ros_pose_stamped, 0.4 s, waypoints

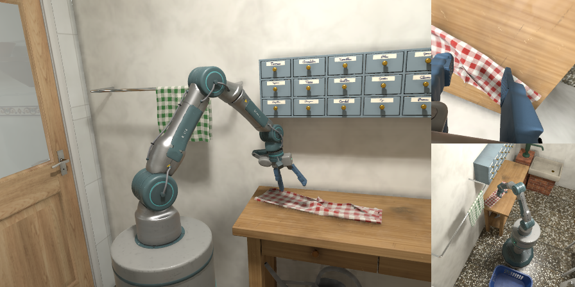R 100 -567 964, -8 -17 -98, 68 72 -17, 84. Camera -977 181 1509, 90 -37 -25, -40 -92 -7
pose: {position: {x: 0.1004, y: -0.5667, z: 0.9636}, orientation: {x: -0.366, y: -0.926, z: 0.092, w: 0.005}}
gripper: {position: 0.0838}

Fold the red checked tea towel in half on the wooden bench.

pose: {position: {x: 0.1580, y: -0.5742, z: 0.9329}, orientation: {x: -0.412, y: -0.909, z: 0.067, w: 0.004}}
gripper: {position: 0.0298}
